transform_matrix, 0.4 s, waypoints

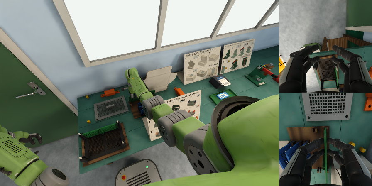R 634 -163 897, 0 1 -100, 100 -1 0, 3, tips 18 -9 147, 18 10 147, -18 10 147, -18 -9 148. L 406 454 1032, 0 0 -100, 98 -19 0, 34, tips 19 25 147, 18 -25 147, -18 -25 147, -18 25 147. Base. Head -20 53. Camera 104 -24 1677, 56 -21 -80, -34 -94 0
right matrix: 0.013 1.000 0.000 0.634 1.000 -0.013 0.005 -0.163 0.005 0.000 -1.000 0.897; gripper: 0.003; thumb: 0.018 -0.009 0.147; index: 0.018 0.010 0.147; middle: -0.018 0.010 0.147; ring: -0.018 -0.009 0.148
left matrix: 0.187 0.982 -0.002 0.406 0.982 -0.187 0.000 0.454 0.000 -0.002 -1.000 1.032; gripper: 0.034; thumb: 0.019 0.025 0.147; index: 0.018 -0.025 0.147; middle: -0.018 -0.025 0.147; ring: -0.018 0.025 0.147
base: 0.000 0.000 0.000
head: -0.350 0.931

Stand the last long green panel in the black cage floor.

right matrix: 0.013 1.000 0.000 0.634 1.000 -0.013 0.005 -0.164 0.005 0.000 -1.000 0.941; gripper: 0.000; thumb: 0.018 0.017 0.132; index: 0.018 -0.026 0.124; middle: -0.018 -0.023 0.125; ring: -0.018 0.025 0.125
left thumb: 0.019 0.026 0.147; middle: -0.018 -0.025 0.146; ring: -0.018 0.026 0.147
